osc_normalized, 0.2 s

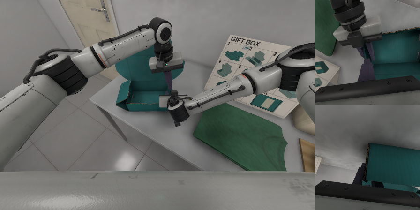R 549 -70 38, 83 1 -56, -1 100 0, 22. L 538 -65 105, 5 -22 -97, 1 98 -22, 0. Base. Head 0 54. Camera 143 0 490, 58 0 -81, 0 -100 0

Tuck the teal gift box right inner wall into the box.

[0.070, -0.001, -0.009, 0.000, 0.000, 0.000, 0.82, 0.000, 0.000, 0.000, 0.000, 0.000, 0.000, 1.00, 0.000, 0.000, 0.000, 0.000, 0.000]
